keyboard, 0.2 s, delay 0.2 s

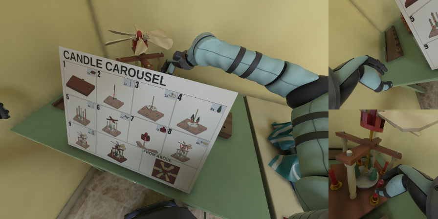R 19 279 411, -43 89 -14, -31 0 95, 9, tips 13 27 105, 20 49 105, 5 47 106. L -400 262 149, 0 100 -1, 17 0 -99, 27, tips 12 -19 104, 20 -59 105, 5 -59 105. Base. Head -14 32. Camera 392, 6 77 64, 100 -8 0

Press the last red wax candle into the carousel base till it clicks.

R> d1 f1 x9
